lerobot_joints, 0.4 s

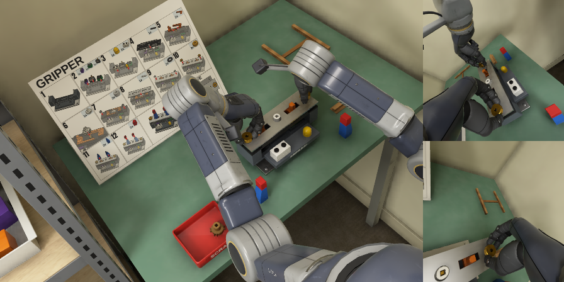R joints -11 37 -10 81 -28 -100 59, 572 -153 111, 0 1 -100, 67 -74 0, 17, tips 15 29 124, 24 62 125, 6 62 125, -10 41 57, -22 41 52. L joints -2 52 -12 54 46 -94 -70, 572 26 111, 1 0 -100, -1 100 0, 18, tips 16 -28 124, 24 -61 125, 6 -61 125, -10 -41 57, -21 -40 52. Torso joints 597. Base. Camera 37 369 940, 55 -26 -79, -60 -79 -16
{"right_j1.pos": -11.2, "right_j2.pos": 36.9, "right_j3.pos": -9.9, "right_j4.pos": 80.6, "right_j5.pos": -28.0, "right_j6.pos": -99.9, "right_j7.pos": 58.8, "right_grip.pos": 18, "right_thumb_x.pos": 15.1, "right_thumb_y.pos": 29.4, "right_thumb_z.pos": 124.2, "right_index_x.pos": 24.5, "right_index_y.pos": 61.6, "right_index_z.pos": 125.3, "right_middle_x.pos": 5.6, "right_middle_y.pos": 61.9, "right_middle_z.pos": 125.2, "right_ring_x.pos": -9.9, "right_ring_y.pos": 40.6, "right_ring_z.pos": 57.2, "right_little_x.pos": -21.6, "right_little_y.pos": 40.9, "right_little_z.pos": 51.7, "left_j1.pos": -2.3, "left_j2.pos": 52.3, "left_j3.pos": -12.4, "left_j4.pos": 54.5, "left_j5.pos": 45.9, "left_j6.pos": -94.4, "left_j7.pos": -70.4, "left_grip.pos": 18, "left_thumb_x.pos": 16.1, "left_thumb_y.pos": -28.3, "left_thumb_z.pos": 123.7, "left_index_x.pos": 24.2, "left_index_y.pos": -60.9, "left_index_z.pos": 125.0, "left_middle_x.pos": 5.7, "left_middle_y.pos": -60.8, "left_middle_z.pos": 125.3, "left_ring_x.pos": -9.5, "left_ring_y.pos": -40.8, "left_ring_z.pos": 57.5, "left_little_x.pos": -21.4, "left_little_y.pos": -40.4, "left_little_z.pos": 51.8, "t1.pos": 597.5, "forward.pos": 0.0, "left.pos": 0.0, "turn_left.pos": 0.0}

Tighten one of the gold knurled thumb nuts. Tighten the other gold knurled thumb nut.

{"right_j1.pos": -16.0, "right_j2.pos": 43.7, "right_j3.pos": -7.1, "right_j4.pos": 69.2, "right_j5.pos": -34.2, "right_j6.pos": -109.0, "right_j7.pos": 77.5, "right_grip.pos": 20, "right_thumb_x.pos": 15.1, "right_thumb_y.pos": 27.6, "right_thumb_z.pos": 124.3, "right_index_x.pos": 24.2, "right_index_y.pos": 63.3, "right_index_z.pos": 125.4, "right_middle_x.pos": 5.6, "right_middle_y.pos": 63.5, "right_middle_z.pos": 125.3, "right_ring_x.pos": -9.8, "right_ring_y.pos": 39.8, "right_ring_z.pos": 57.1, "right_little_x.pos": -20.8, "right_little_y.pos": 40.2, "right_little_z.pos": 52.3, "left_j1.pos": -3.7, "left_j2.pos": 62.1, "left_j3.pos": -14.9, "left_j4.pos": 36.7, "left_j5.pos": 50.6, "left_j6.pos": -100.7, "left_j7.pos": -91.7, "left_grip.pos": 20, "left_thumb_x.pos": 16.2, "left_thumb_y.pos": -26.4, "left_thumb_z.pos": 123.6, "left_index_x.pos": 24.5, "left_index_y.pos": -62.6, "left_index_z.pos": 125.1, "left_middle_x.pos": 5.7, "left_middle_y.pos": -62.6, "left_middle_z.pos": 125.2, "left_ring_x.pos": -9.1, "left_ring_y.pos": -40.4, "left_ring_z.pos": 58.0, "left_little_x.pos": -21.6, "left_little_y.pos": -40.0, "left_little_z.pos": 52.3, "t1.pos": 597.4, "forward.pos": 0.0, "left.pos": 0.0, "turn_left.pos": 0.0}
